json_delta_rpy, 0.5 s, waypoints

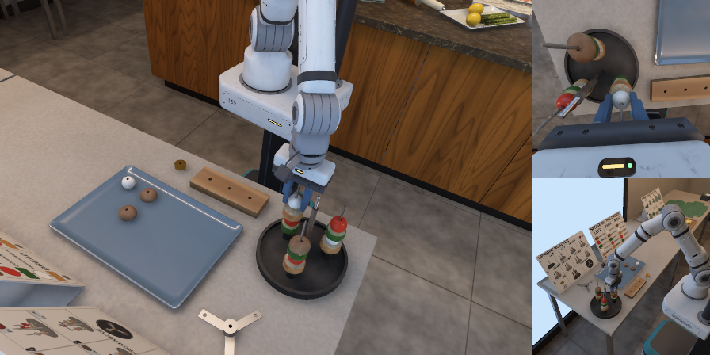R 433 336 135, 0 0 -100, 11 -99 0, 31. Base. Camera 931 534 708, -63 -35 -70, -57 82 10

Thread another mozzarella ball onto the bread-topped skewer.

{"arm": {"position": {"x": 0.0, "y": -0.1, "z": 0.1}, "rotation": {"roll": 0.0, "pitch": -0.1, "yaw": 0.0}, "grip": 0.39}, "base": {"forward": 0.2, "left": 0.0, "turn_left": 0.0}}
